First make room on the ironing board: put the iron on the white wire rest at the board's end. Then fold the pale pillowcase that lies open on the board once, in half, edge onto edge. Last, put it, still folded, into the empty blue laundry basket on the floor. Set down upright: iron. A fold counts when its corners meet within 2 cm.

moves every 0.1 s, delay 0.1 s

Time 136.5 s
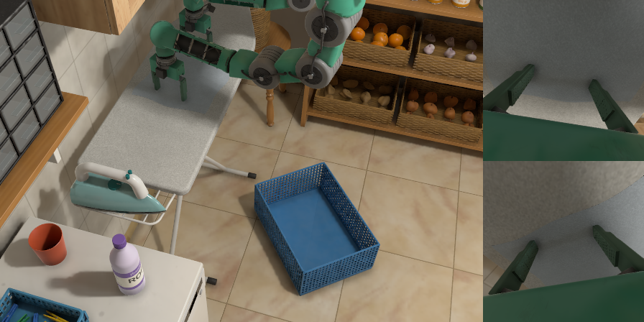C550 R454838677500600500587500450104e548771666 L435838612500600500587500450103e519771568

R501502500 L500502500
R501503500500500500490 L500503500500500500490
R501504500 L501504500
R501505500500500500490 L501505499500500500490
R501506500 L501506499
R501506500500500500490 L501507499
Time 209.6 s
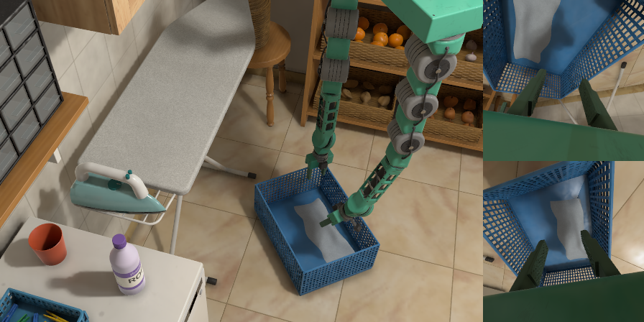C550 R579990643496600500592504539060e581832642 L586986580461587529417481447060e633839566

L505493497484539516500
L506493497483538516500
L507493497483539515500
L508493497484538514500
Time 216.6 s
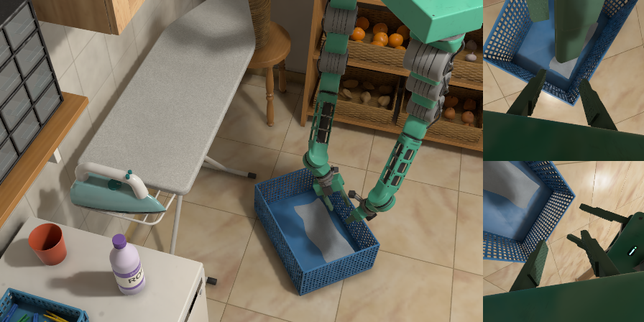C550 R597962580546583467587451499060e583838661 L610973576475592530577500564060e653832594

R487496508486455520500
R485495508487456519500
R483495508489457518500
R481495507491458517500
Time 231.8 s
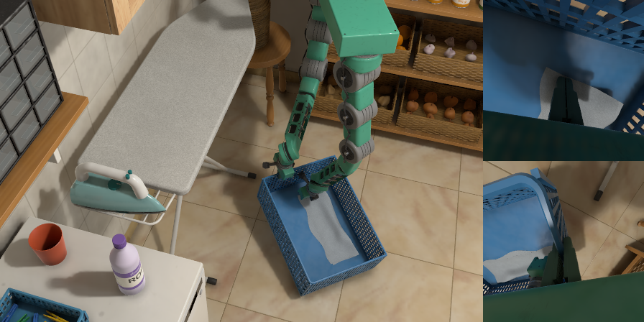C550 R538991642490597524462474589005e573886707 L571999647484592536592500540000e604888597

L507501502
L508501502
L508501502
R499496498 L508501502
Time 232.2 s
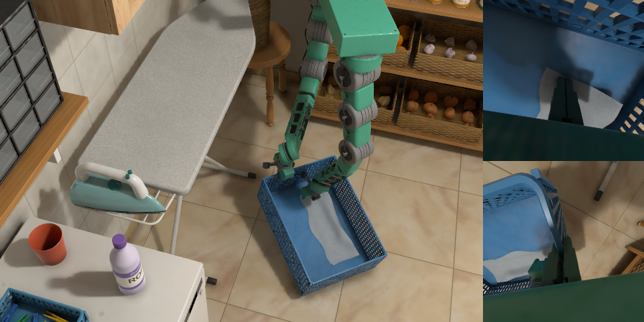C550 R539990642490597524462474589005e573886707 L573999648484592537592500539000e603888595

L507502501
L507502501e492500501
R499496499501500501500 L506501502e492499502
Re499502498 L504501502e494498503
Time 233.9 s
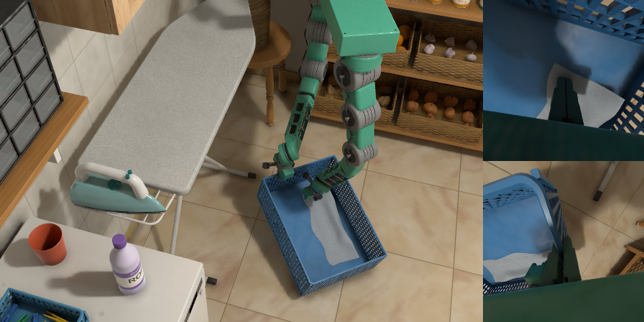C550 R538990641490596524462473588005e572886706 L574999645484592536592500540000e606886591

R500499500 L490497493
L493498495
hold
hold
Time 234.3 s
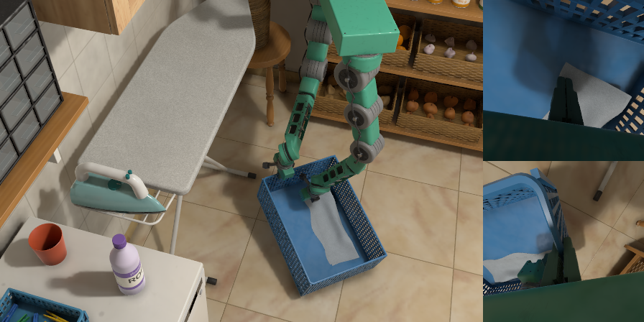C550 R538990642490596524462473588005e572886706 L571999642485592537592499539000e613885595

hold
L499500500
hold
hold
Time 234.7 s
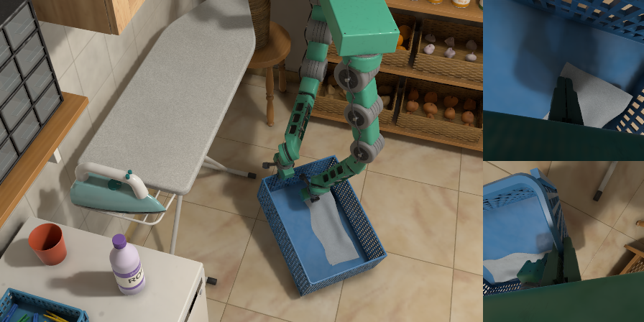C550 R538990642490596524462473588005e572886706 L571999642485592537592500539000e613885595

L499500501
L498501502
L496503506
L494504509
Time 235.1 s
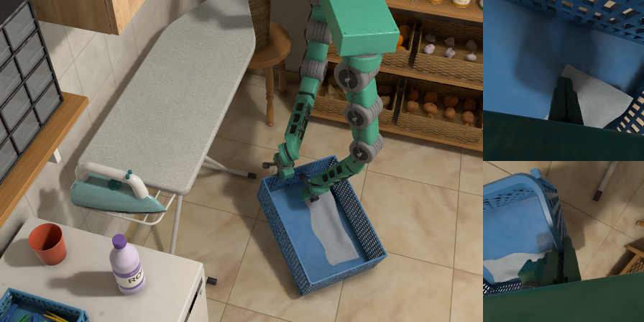C550 R538990642490596524462473588005e572886706 L570999643484592537592500539000e613885595

L493505510
L494505509
L496505507
L498505504
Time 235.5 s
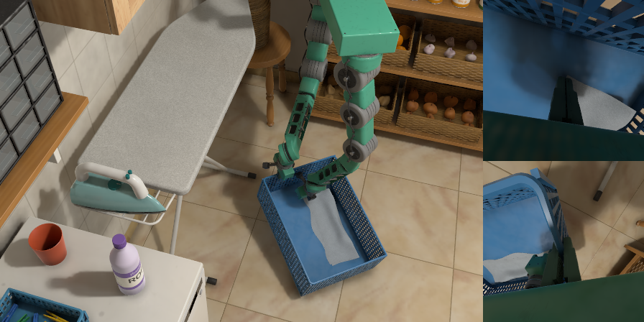C550 R538990642490596524462473588005e572886706 L568999647484592537592500539000e607887598

L499505502
hold
L500502501
L501501501
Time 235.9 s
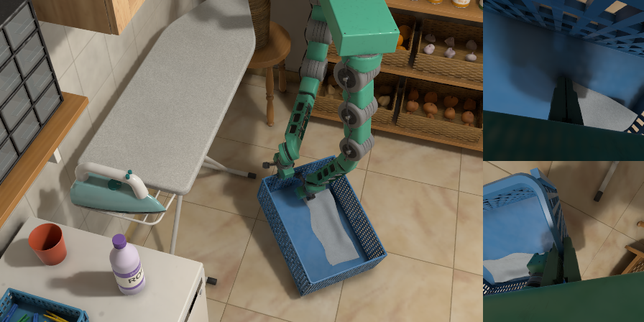C550 R538990642489597524461474589005e572886707 L567999647485592537592500539000e605888600

L502501501
L504501501
L506501501
L508501501
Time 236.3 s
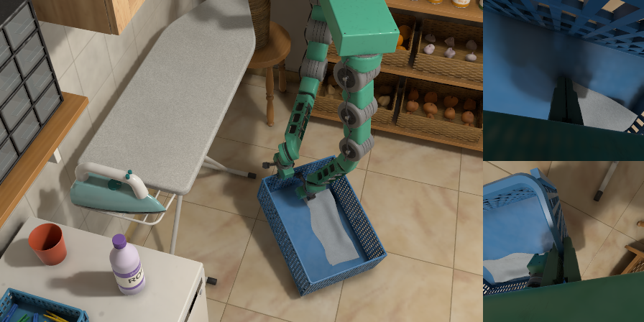C550 R538990642490597524462474589005e572886707 L568999647484592537592500540000e604888599

L508501501
L508501501
L508501501
L507501501
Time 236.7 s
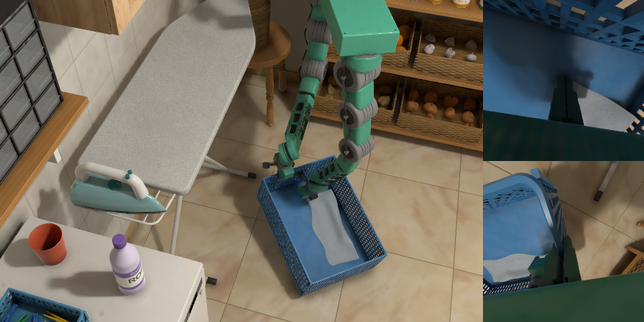C550 R538990642489597524461474589005e572886707 L570999648484592537592500539000e604887598

L506501501
L504501501
hold
L502501500
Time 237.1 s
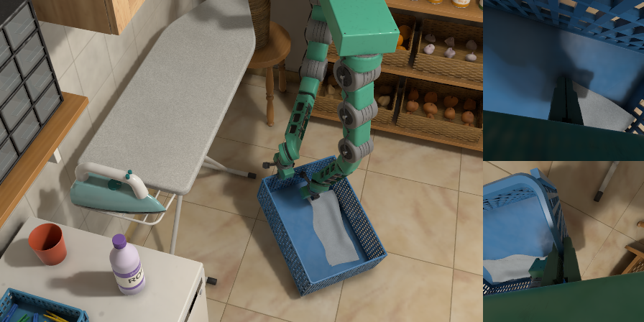C550 R538990642489597524461474589005e572886707 L572999648484592537592500539000e603887597

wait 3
L502501501
L503501501
L504501502
L505501503
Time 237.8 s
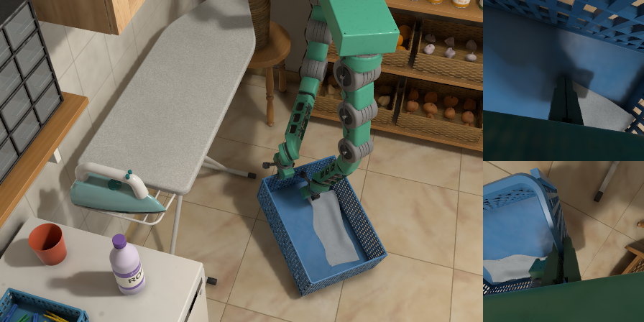C550 R538990642489597523461474588005e572886707 L572999648484592537592500539000e603887596

L506501503
L507501503
L507501503
L507500503
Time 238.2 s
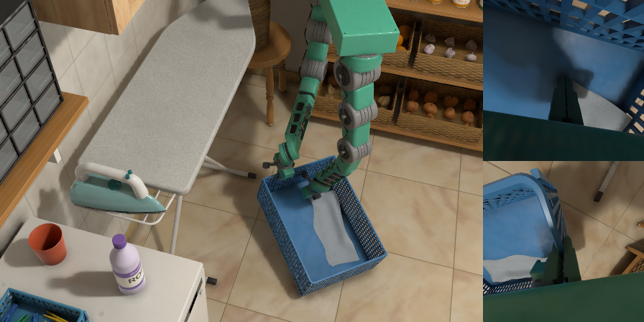C550 R538990642489597523461474589005e573886707 L574999649485592537592500539000e602887596

Re499499497 L507500503e492500498
L506500504e497503491
L504501502e499505489
L504499502e496500497
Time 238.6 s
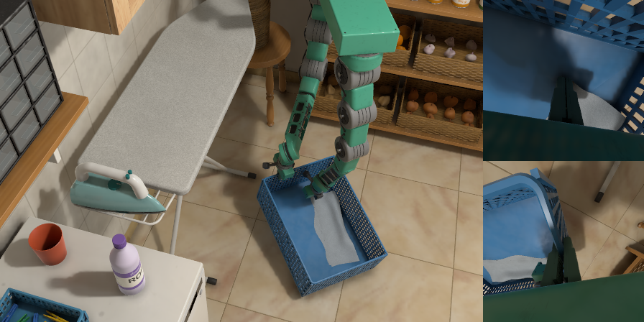C550 R538990642489597523461475588005e573886707 L576999650485592537592499539000e600887595

Le496500500
hold
hold
hold
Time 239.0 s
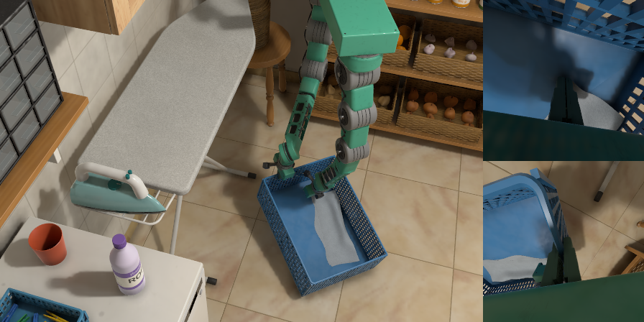C550 R538990641489597524461474588005e572886707 L577999650485592537592499539000e599887594

hold
hold
hold
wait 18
L501501501
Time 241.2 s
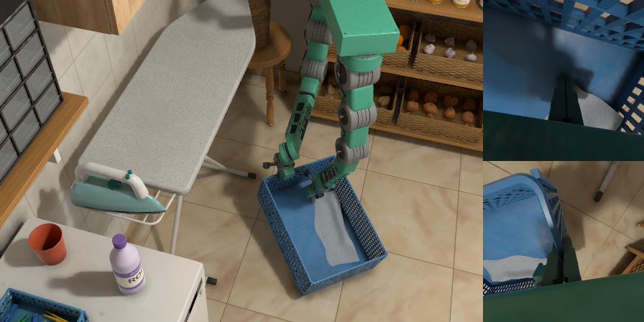C550 R538990641489597523461474588005e573886707 L577999650485592537592499539000e599887594

L503501502
Re499499498 L505501502e494501498
L506501503e491499504
L507500504e490498507
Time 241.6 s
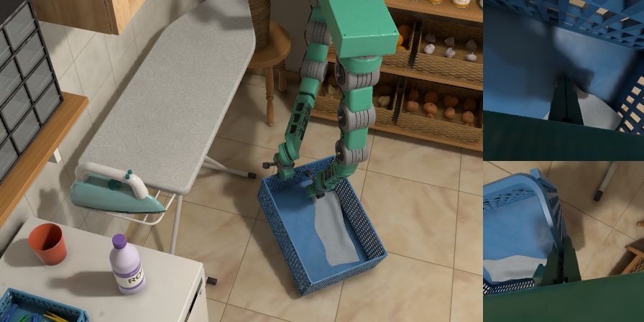C550 R539990641489596524461474588005e573888707 L579999651485592536592499539000e599888592

L505502505
L505501504
L503500503
L502500502
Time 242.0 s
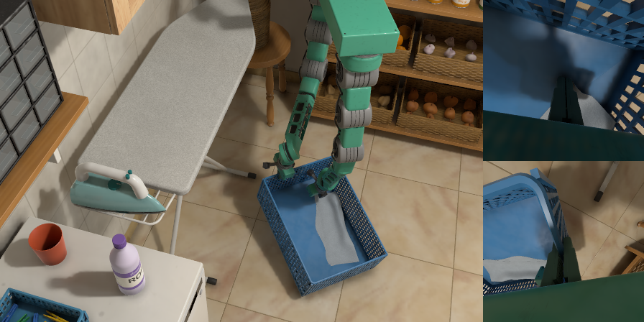C550 R539990642489597523461474588005e573886707 L581999652484592536592500539000e596888594

hold
hold
hold
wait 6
Le499500505
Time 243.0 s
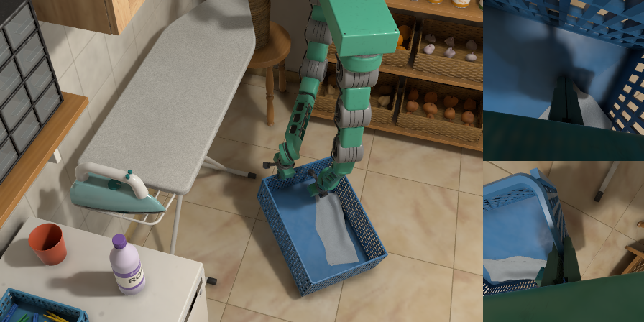C550 R538990641489597523461474588005e573886707 L581999652485592536592500539000e595888593

hold
Re499499497 Le499498508
hold
Le499499507
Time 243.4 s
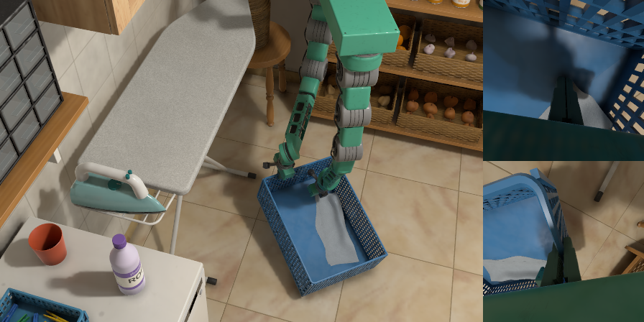C550 R538990642489597523461474588005e573886707 L581999652484592536592500539000e595887595

Re499501498
L498500501e500500505
L496500501e501500505
Re499501498 L494500500e503498505
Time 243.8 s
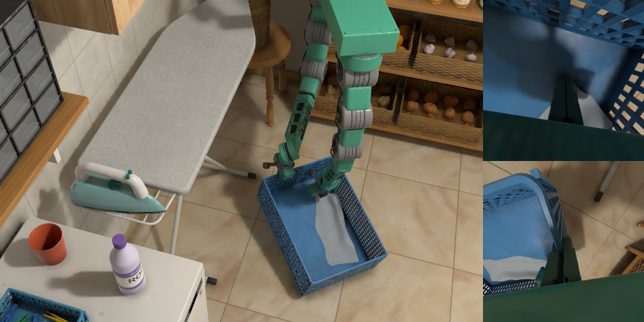C550 R538990641489597523461474588005e573886707 L581999652485592537592500539000e595886597

L491500499e504500503
L489500497e505500504
L487500497e504498507
Re499500497 L486500498e503498510
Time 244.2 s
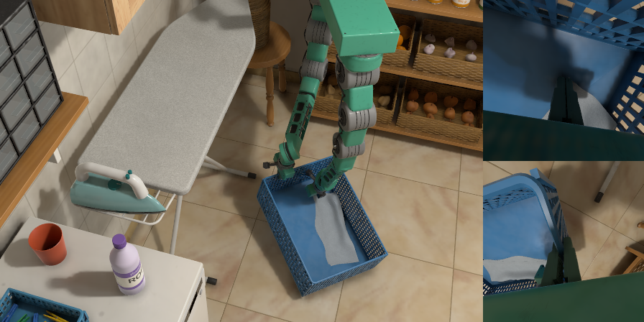C550 R538990641488597523461474588005e573886707 L579999651485592537592500539000e597886599

L486500498e502498508
L487500497e502499507
L487500496e500498509
Re498500496 L488500497e499498509
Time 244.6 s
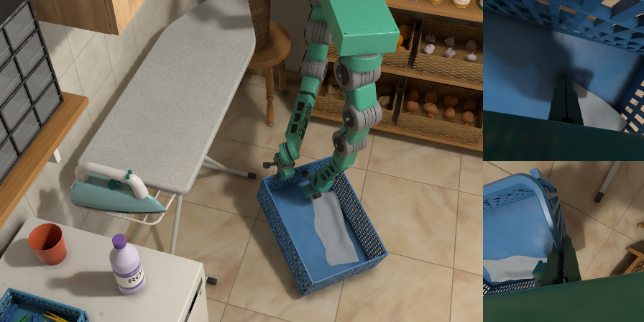C550 R538990641488597523461475588005e573886707 L574999650485592537592499539000e598885602

L490500498e500499505
L492500498e500500502
L495499499e501500501
L496498500e501499499
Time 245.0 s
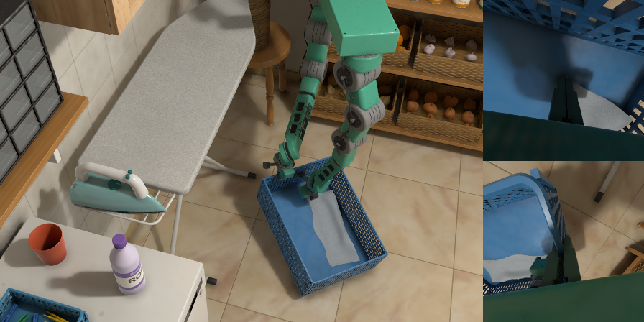C550 R538990641489597523461474588005e573886707 L571999648485592537592499539000e597884605

Re499499497 L498497498500500501500e501497499
L500495494500502501500
L503494489499505502510
L505495484498508502508
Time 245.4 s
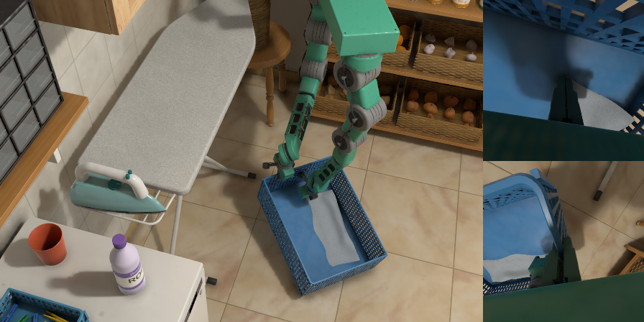C550 R539990641490596525461473588005e572886706 L570999647485592537592500538000e598883605

L507498481496512503511
L507500478496515504500
L507502476496517504514
R499499500500500502500 L508504476495516504500
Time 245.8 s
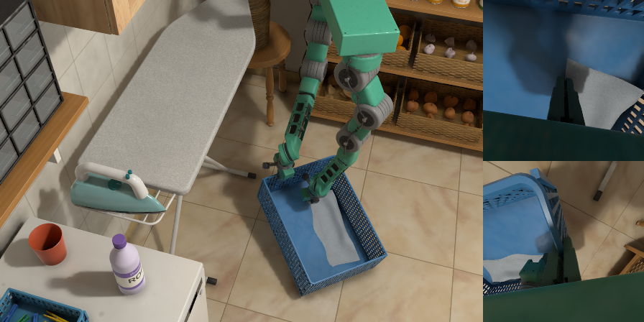C550 R539990641490596524461474588005e572886706 L573999639487593535597506522005e601880604

L506504478495515504500
L506503480496514504500
L506503481496513503500
L505502484496510502500
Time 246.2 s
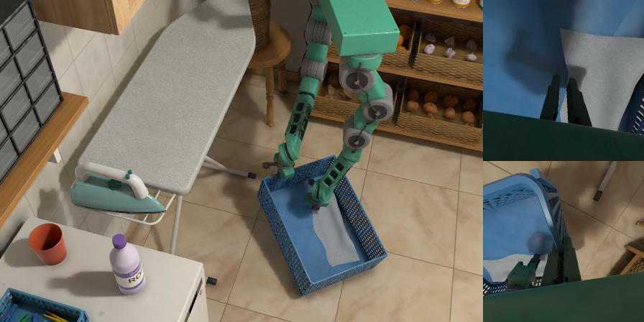C550 R539990642490596524462474588005e572886706 L576999630489594532599512499014e605880609

L502501488497507502500
L501501493499504501500
hold
hold
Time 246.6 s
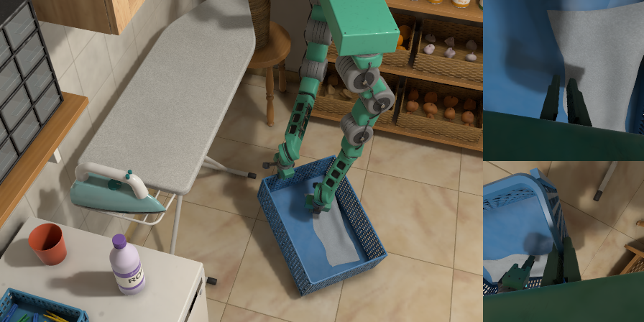C550 R539990642490596524462474588005e572886706 L578999626490595530598514487014e604880613

hold
L501501499
L502503499501500500500
L505505499502500500500
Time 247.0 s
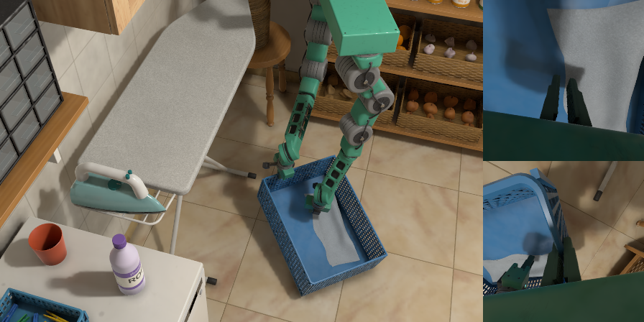C550 R539990641490596524461474588005e572886706 L578999625491595530598514487014e604880613

L506507498503500499500
L508509497503501499500e484509501
Re502503503 L507509497504501499500e484510497
L508509499e486509493
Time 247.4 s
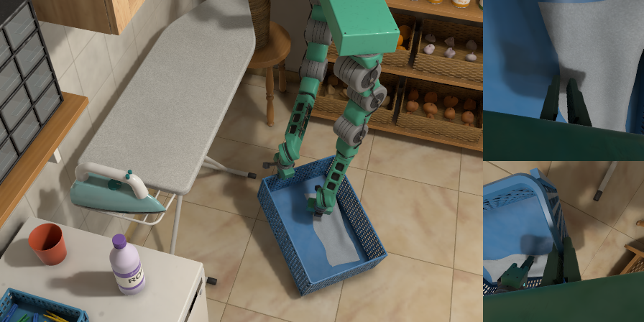C550 R539990642490596524462474588005e572886706 L581999625491594534598514487014e599883614

Re501500501 L506507499502500499500e489507490
L503506499e494506493
Re499497498 L501504499501500500500e498505497
L501503501e500504500
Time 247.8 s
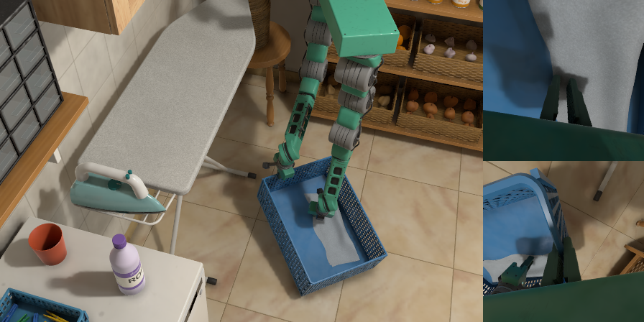C550 R538990641490596524461474588005e572887707 L583999625492592537598514487014e594886611

L500502501500500500508e500502500
Le501502501
hold
L501501501
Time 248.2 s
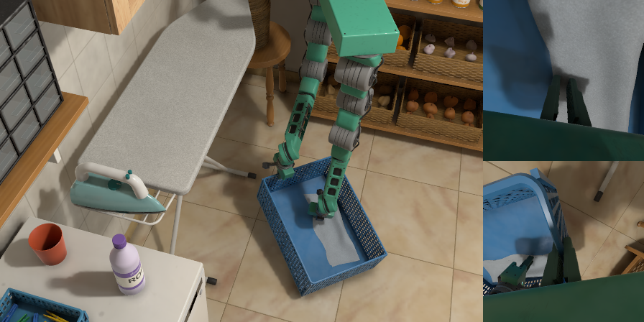C550 R538990642489597524461474588005e573887707 L583999625492592538598514487013e594887611

hold
hold
L502502502500500500510
hold
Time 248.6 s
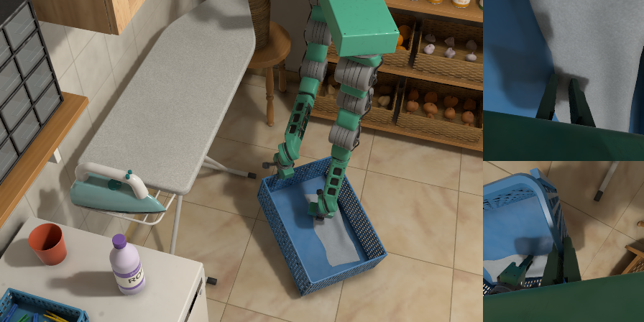C550 R538990642490597524461474589005e573887707 L583999625492592538598514487020e595887611

hold
hold
hold
L502501504
hold
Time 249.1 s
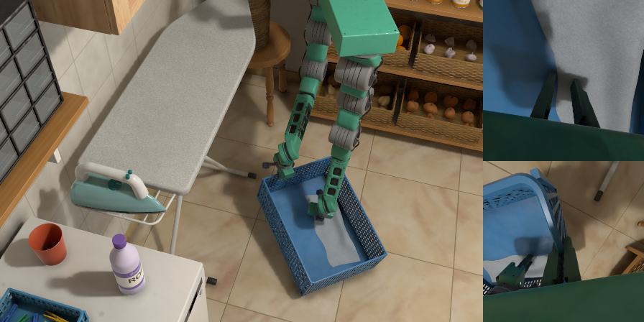C550 R538991642490597523461474589005e573887707 L583999624492592537598514487028e595887612

L502501503
L502500503
hold
hold
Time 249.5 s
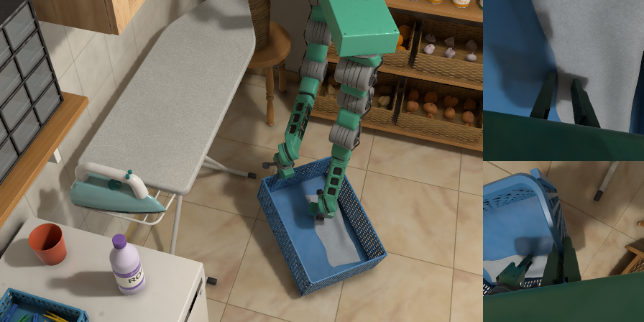C550 R538990642490597524461474589005e572887707 L583999624492592537598514487029e595887612

hold
L501500503
L502498502501500500490
L502497501500500499500e500496499
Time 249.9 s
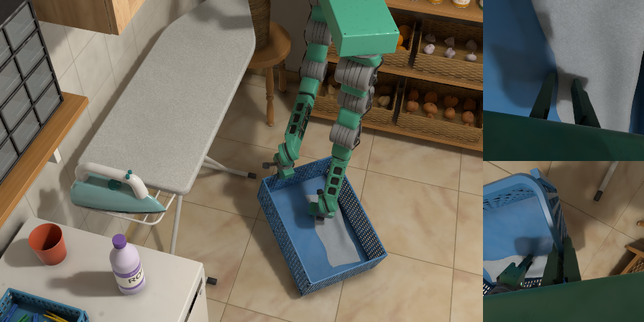C550 R538990642490597524461474588005e572887707 L583999624492592537598514487029e595887613

Re501498500 L502497498498500499484e498494496
L503498493496500499500e497494495
Re501500500 L504500491495500498500e499495498
L504502493495500497500
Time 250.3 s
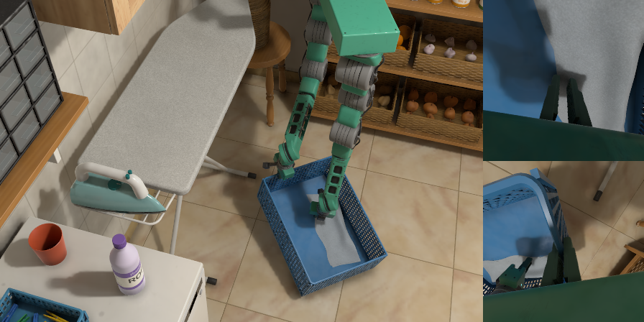C550 R538990641489596524462473588005e572886706 L585999623493594534598512486014e595885612

L504504494495500498500
L502504497497500499500
L501505499e501504501
L499505499e502505501
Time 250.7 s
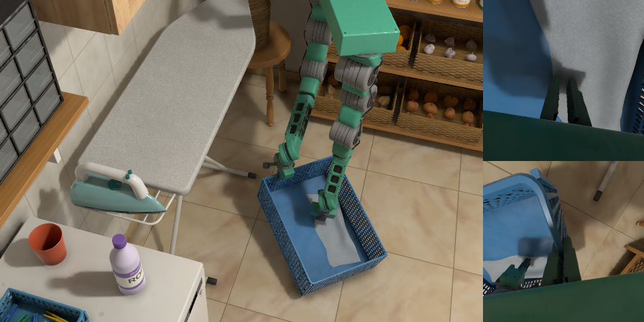C550 R539990642489596524462473588005e572886706 L586999621496596529599508485014e595884612

L499504501e501504501
Re500498499 L500503502e501503501
L500502501500500500508e501502501
L500502501e500502500
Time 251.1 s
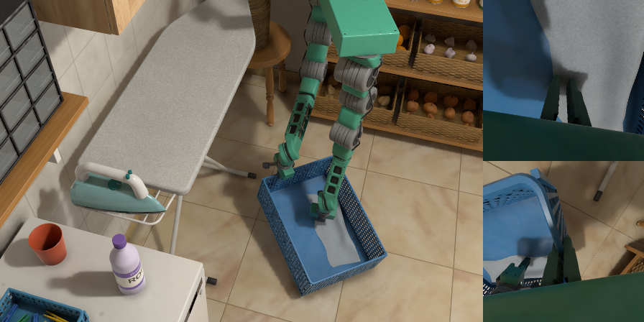C550 R538990642489596524462474588005e572887707 L586999621496596529599508485013e596886612

hold
R500497499
hold
hold
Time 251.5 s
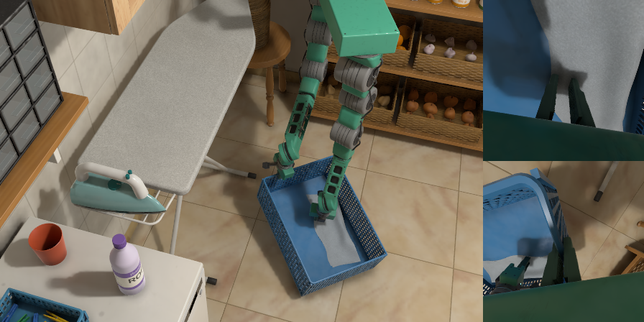C550 R538990642489597524461474589005e573887707 L586999621496596529599509486020e596886613

L500502501500500499510
L499501501500500500500
L497500502
L496500503501500500500
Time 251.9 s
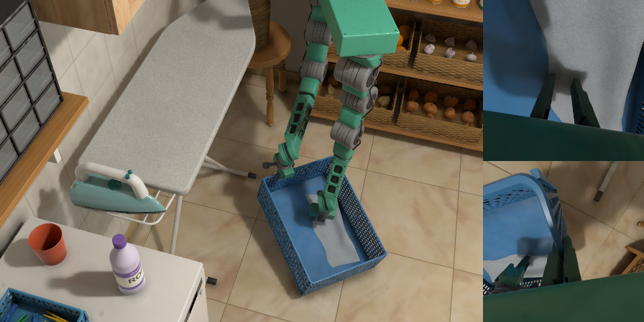C550 R538990642489597524461474589005e573887707 L585999620495596528599509486028e597886614

L496500502
hold
hold
hold
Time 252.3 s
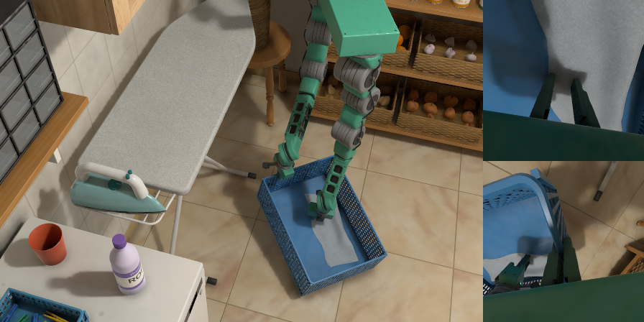C550 R538990642490596524462474588005e572887707 L584999621495596529599509486029e598886614

L500502501501500501500
L500502501501500502507
hold
L501502501500500500500
